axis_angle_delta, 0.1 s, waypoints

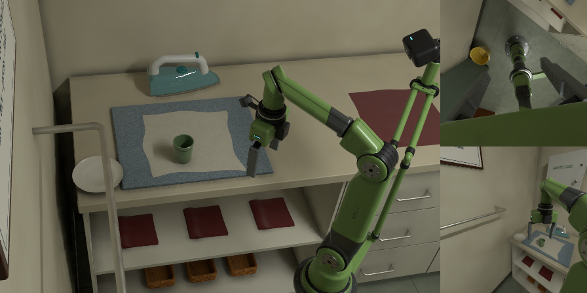R 243 -9 405, 0 0 -100, 0 -100 0, 104. Camera -146 944 1417, 34 -63 -69, -84 -53 7

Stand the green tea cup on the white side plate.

stay
